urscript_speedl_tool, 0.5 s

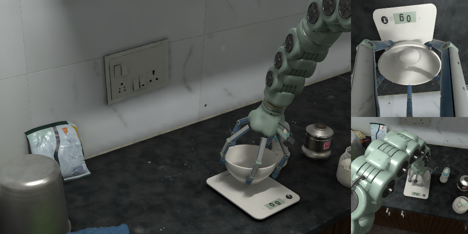R 230 793 1283, -19 96 22, -90 -26 34, 138, tips 0 -78 191, 68 -22 192, 43 59 192, -44 60 192, -70 -23 192. Camera 884, 2 46 89, 100 -4 0

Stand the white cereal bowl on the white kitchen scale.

speedl(in_tool([0.003, -0.004, 0.012, 0.00, -0.04, -0.01]), a=5)
rq_move(83)
set_thumb([0.000, 0.000, 0.000])
set_index([0.000, 0.002, 0.000])
set_middle([-0.003, 0.001, 0.000])
set_ring([0.000, 0.000, 0.000])
set_little([0.000, 0.002, 0.000])
